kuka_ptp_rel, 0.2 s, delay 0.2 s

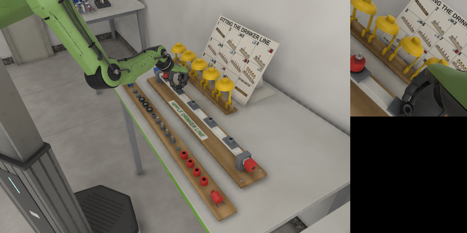R joints 2 19 79 -49 32, 488 -340 98, 0 0 -100, 89 -46 0, 22, tips 15 28 124, 23 63 125, 6 66 125, -10 43 56. Torso joints 937. Base. Camera -457 -821 786, 68 37 -63, 43 -90 -7

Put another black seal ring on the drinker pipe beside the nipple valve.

PTP_REL {A1 0.07, A2 -0.14, A3 -0.98, A4 0.91, A5 -0.09}
GRIP(6.7)
SET_middle({middle_x -0.7, middle_y -1.2, middle_z -0.7})
